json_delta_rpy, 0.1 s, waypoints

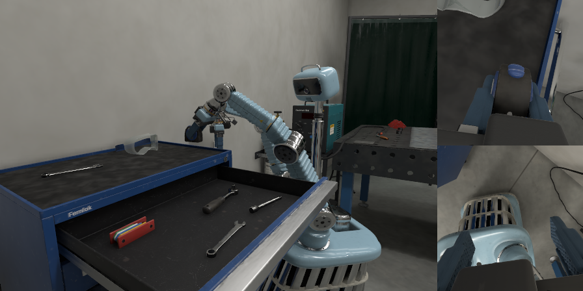R 424 -203 914, 0 0 -100, 0 -100 0, 94. L 573 83 1032, 54 -40 -74, -59 -81 1, 36. Camera 624 1164 1190, -14 -97 -19, -99 15 -2

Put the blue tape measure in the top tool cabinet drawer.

{"right": {"position": {"x": 0.1, "y": 0.1, "z": 0.0}, "rotation": {"roll": 0.0, "pitch": -0.1, "yaw": 0.0}}, "left": {"position": {"x": -14.8, "y": 30.6, "z": 11.4}, "rotation": {"roll": -0.1, "pitch": 0.2, "yaw": 8.9}, "grip": 0.00}}
